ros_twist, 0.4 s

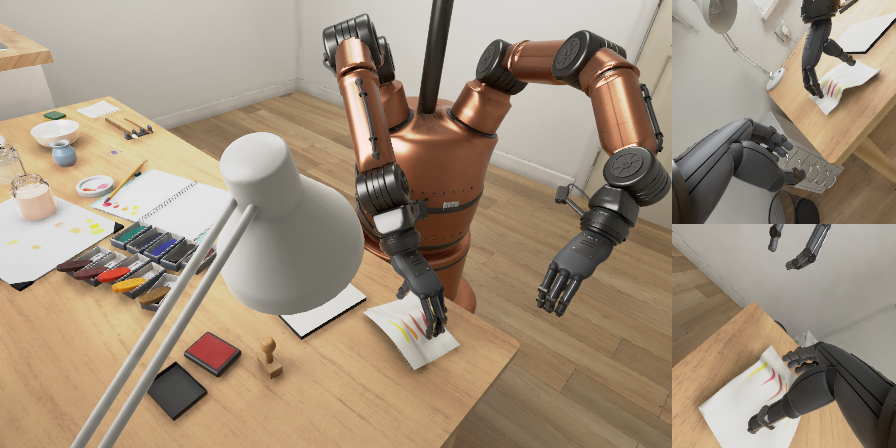R 665 -125 40, 0 1 -100, 83 56 0, 80, tips 12 -7 104, 18 86 105, 3 85 105, -11 86 102. L 698 66 105, 7 -9 -99, -66 74 -11, 26, tips 13 -20 105, 17 -59 106, 3 -59 105, -10 -59 102. Camera 1192 -293 594, -81 3 -58, 2 100 3

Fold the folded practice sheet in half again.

right_twist: {linear: {x: 0.006, y: -0.006, z: 0.000}, angular: {x: -0.01, y: -0.01, z: -0.01}}
right_gripper: {position: 0.080}
right_thumb: {thumb_x: 0.000, thumb_y: 0.000, thumb_z: 0.000}
right_index: {index_x: 0.000, index_y: 0.000, index_z: 0.000}
right_middle: {middle_x: 0.000, middle_y: 0.000, middle_z: 0.000}
right_ring: {ring_x: 0.000, ring_y: 0.000, ring_z: 0.000}
left_twist: {linear: {x: 0.000, y: 0.000, z: 0.000}, angular: {x: 0.00, y: 0.00, z: 0.00}}
left_gripper: {position: 0.026}
left_thumb: {thumb_x: 0.000, thumb_y: 0.000, thumb_z: 0.000}
left_index: {index_x: 0.000, index_y: 0.000, index_z: 0.000}
left_middle: {middle_x: 0.000, middle_y: 0.000, middle_z: 0.000}
left_ring: {ring_x: 0.000, ring_y: 0.000, ring_z: 0.000}
